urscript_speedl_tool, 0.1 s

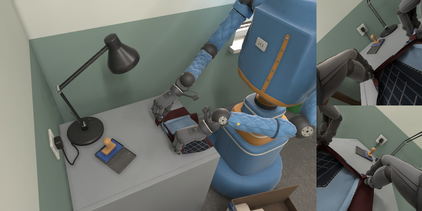R 12 771 716, -26 95 -16, -80 -31 -51, 0, tips 16 37 124, 24 51 125, 6 49 125, -13 47 121. L 87 772 549, -29 95 -9, 91 30 27, 0, tips 15 -37 125, 24 -49 125, 6 -49 125, -13 -48 121. Camera 824, 0 69 72, 100 -1 0

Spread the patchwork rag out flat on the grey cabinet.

speedl(in_tool([0.000, 0.000, 0.000, 0.00, 0.00, 0.00]), a=5) # right
rq_move(255) # right
set_thumb([0.000, 0.000, 0.000]) # right
set_index([0.000, 0.000, 0.000]) # right
set_middle([0.000, 0.000, 0.000]) # right
set_ring([0.000, 0.000, 0.000]) # right
speedl(in_tool([0.000, 0.000, 0.000, 0.00, 0.00, 0.00]), a=5) # left
rq_move(255) # left
set_thumb([0.000, 0.000, 0.000]) # left
set_index([0.000, 0.000, 0.000]) # left
set_middle([0.000, 0.000, 0.000]) # left
set_ring([0.000, 0.000, 0.000]) # left
